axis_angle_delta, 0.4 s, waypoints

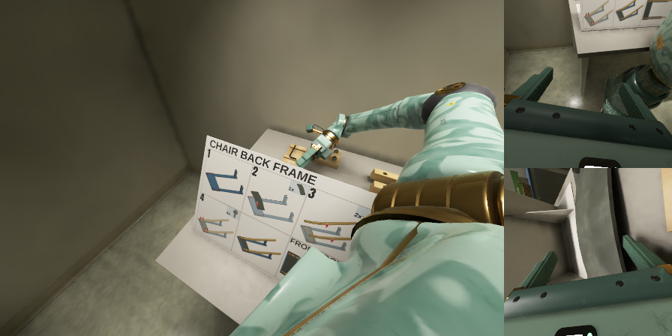R 374 -469 79, 13 84 -53, 26 -54 -80, 110. L 368 251 172, 11 -79 -61, -99 -6 -11, 110. Base. Head -40 46. Camera 152 -52 516, 53 -45 -72, -64 -77 0

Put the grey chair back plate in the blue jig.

right position: 0.2 2.4 -0.9; rotation: -0.93 -0.37 -0.06 0.8
left position: 0.0 0.0 0.0
base: 0.0 0.0 0.0
head: 0.2 0.0
